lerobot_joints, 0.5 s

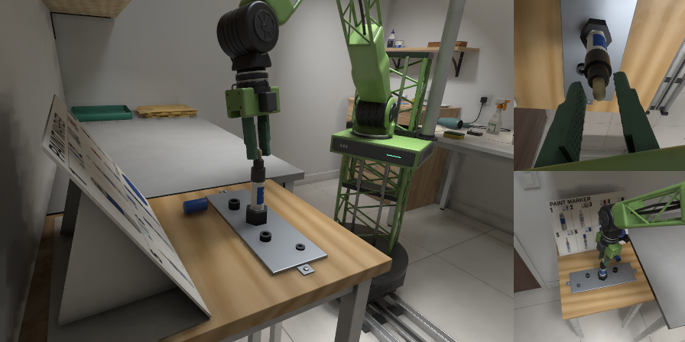R joints -2 40 90 13 49 84, 923 65 953, 1 17 -99, -100 1 0, 30. Torso joints 580. Base. Camera 1392 435 1139, -73 -59 -34, -63 77 3
{"j1.pos": -1.6, "j2.pos": 40.5, "j3.pos": 90.2, "j4.pos": 12.8, "j5.pos": 49.5, "j6.pos": 84.0, "grip.pos": 29, "t1.pos": 580.0, "forward.pos": 0.0, "left.pos": 0.0, "turn_left.pos": 0.0}

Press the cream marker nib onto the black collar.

{"j1.pos": -4.2, "j2.pos": 40.6, "j3.pos": 89.4, "j4.pos": 0.2, "j5.pos": 50.0, "j6.pos": 94.7, "grip.pos": 0, "t1.pos": 580.0, "forward.pos": 0.0, "left.pos": 0.0, "turn_left.pos": 0.0}
